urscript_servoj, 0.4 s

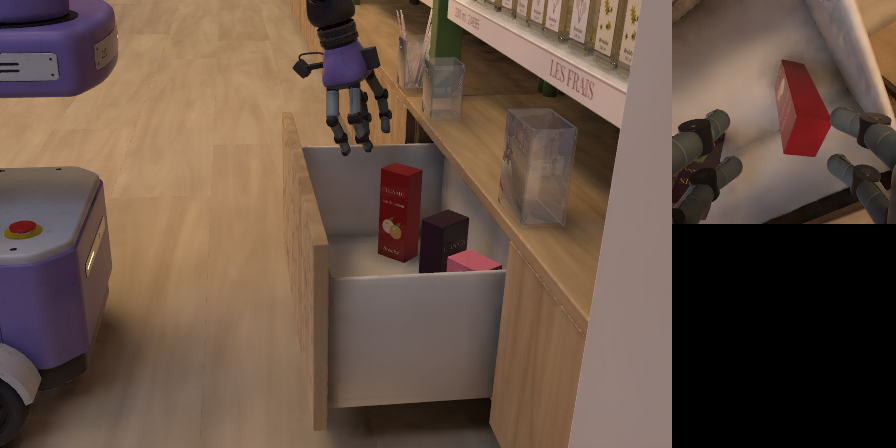R joints -27 56 -11 112 -14 -2 -23, 542 120 302, 28 -5 -96, 51 85 10, 66, tips 18 -43 147, 18 39 147, -18 39 147, -18 -39 147. Torso joints 127. Camera 337 -1068 675, 12 91 -40, 99 -13 1
servoj([-0.4743, 0.9774, -0.1959, 1.9606, -0.2394, -0.0330, -0.3936])
rq_move(122)
set_thumb([0.018, -0.043, 0.147])
set_index([0.018, 0.039, 0.147])
set_middle([-0.018, 0.039, 0.147])
set_ring([-0.018, -0.039, 0.147])
set_torso([0.127])

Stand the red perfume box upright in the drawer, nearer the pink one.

servoj([-0.6622, 1.0874, -0.3398, 1.8382, -0.0717, -0.0013, -0.2413])
rq_move(138)
set_thumb([0.018, -0.037, 0.147])
set_index([0.018, 0.037, 0.147])
set_middle([-0.018, 0.037, 0.147])
set_ring([-0.018, -0.037, 0.147])
